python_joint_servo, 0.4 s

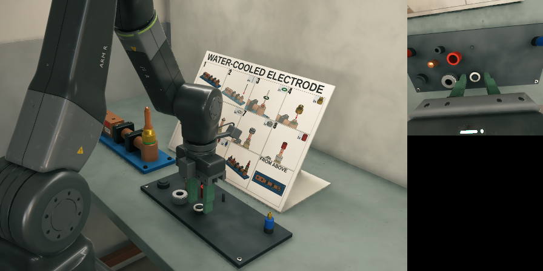R joints -12 36 114 0 31 21, 417 7 38, -1 0 -100, -16 -99 0, 42. Torso joints 489. Base. Camera -155 -508 555, 68 60 -42, 66 -75 0
arm.servo_j([-0.203, 0.624, 1.982, -0.001, 0.542, 0.368])
arm.gripper.move(0.042)
torso.move(0.489)
base.move(0.000, 0.000, 0.000)

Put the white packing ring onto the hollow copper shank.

arm.servo_j([-0.204, 0.642, 1.986, -0.001, 0.519, 0.369])
